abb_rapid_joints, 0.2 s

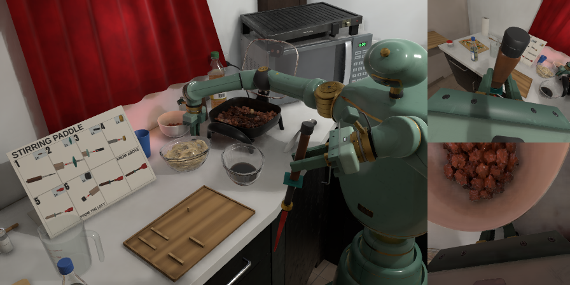R joints 84 89 -84 57 121 -93 -120, 349 -741 913, 4 -6 -100, -90 -44 -1, 17. L joints 105 47 -56 107 105 -68 35, 558 110 1302, 63 -69 -35, -74 -67 -2, 26. Torso joints 289. Base. Camera 1075 655 1801, -43 -74 -51, -84 54 -8
T_ROB_R: MoveAbsJ [83.6,88.7,-84.3,57.2,120.9,-92.7,-119.6], vmax, fine, tool0;
T_ROB_R: g_MoveTo 16.8;
T_ROB_L: MoveAbsJ [104.5,47.1,-56.1,106.7,104.7,-68.1,35.1], vmax, fine, tool0;
T_ROB_L: g_MoveTo 26.3;
Set_torso [289.3];
Set_base [0.0,0.0,0.0];

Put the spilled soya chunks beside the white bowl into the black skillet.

T_ROB_R: MoveAbsJ [83.5,88.6,-84.3,57.1,120.9,-92.6,-119.8], vmax, fine, tool0;
T_ROB_R: g_MoveTo 13.8;
T_ROB_L: MoveAbsJ [104.6,47.1,-56.1,106.7,104.6,-68.0,35.2], vmax, fine, tool0;
T_ROB_L: g_MoveTo 0.2;
